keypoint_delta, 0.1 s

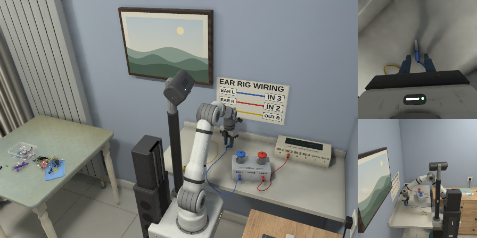R 238 1121 1476, 0 100 0, 62 1 -78, 34. Base. Camera 1144, -3 53 85, 100 6 0

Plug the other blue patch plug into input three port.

R500508500 B500500500
